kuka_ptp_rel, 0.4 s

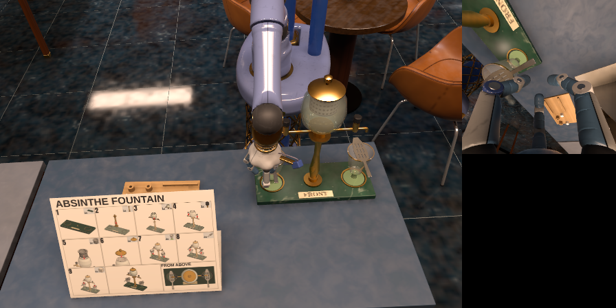R joints -1 41 5 85 -5 63 56, 549 31 190, -16 -4 -99, 66 -74 -8, 34, tips 0 -25 147, 21 12 147, -21 13 147. Torso joints 589. Base. Camera 1267 106 1065, -66 -15 -74, -17 98 -5

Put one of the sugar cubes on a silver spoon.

PTP_REL {A1 7.81, A2 -2.09, A3 0.31, A4 3.23, A5 -2.89, A6 -3.65, A7 -7.16}
GRIP(28.7)
SET_thumb({thumb_x 0.0, thumb_y 2.8, thumb_z 0.0})
SET_index({index_x -2.1, index_y -1.1, index_z 0.8})
SET_middle({middle_x 2.4, middle_y -1.5, middle_z 0.0})
